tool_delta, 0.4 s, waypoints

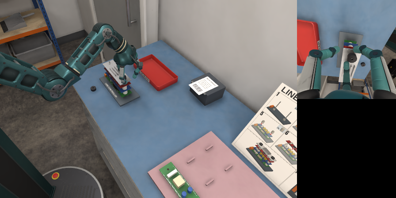R -100 661 736, 0 100 0, -98 0 -22, 48, tips 0 -29 153, 25 15 153, -33 19 154. Base. Camera 790, -1 74 67, 100 1 0

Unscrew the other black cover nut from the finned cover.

R510513501500500500497t500500500i500500500m505497500 B500500500
